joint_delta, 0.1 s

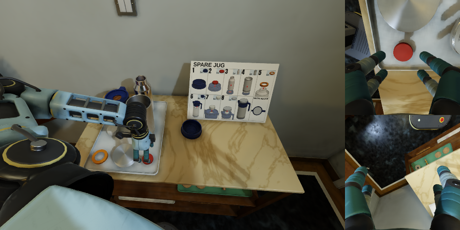R joints -8 116 22 124 118 -86 -50, 365 -303 319, 0 0 -100, 0 100 0, 112, tips 19 -66 131, 19 66 131, -19 66 131, -19 -66 131. L joints 55 88 -84 135 -112 71 80, 304 304 76, 0 -1 -100, 87 49 0, 55, tips 19 36 131, 19 -36 131, -19 -36 131, -19 36 131. Torso joints 697. Base. Head 34 48. Camera 117 44 636, 55 38 -74, 56 -83 0

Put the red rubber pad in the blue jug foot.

L497496498497495497502499t500500500i500500500m500500500r500500500 B500500500
